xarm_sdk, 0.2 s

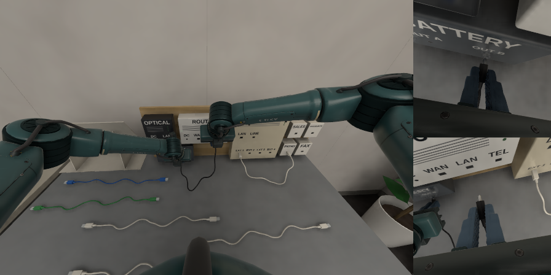R 541 -57 989, 52 0 -85, 0 -100 0, 11. L 601 100 836, 52 0 -85, 0 -100 0, 11. Base. Camera 116 -4 1335, 80 -4 -60, -5 -100 0
right.set_servo_cartesian([541.5, -56.6, 988.9, 179.9, -31.6, 0.1])
right.set_gripper_position(84)
left.set_servo_cartesian([601.2, 99.7, 835.5, -179.9, -31.6, 0.0])
left.set_gripper_position(84)
base.move(0.0, 0.0, 0.0)

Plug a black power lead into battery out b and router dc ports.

right.set_servo_cartesian([541.4, -56.6, 989.0, 179.9, -31.6, 0.1])
right.set_gripper_position(3)
left.set_servo_cartesian([607.1, 98.4, 835.5, -179.9, -31.7, 0.1])
left.set_gripper_position(0)
base.move(0.1, -0.1, 0.0)
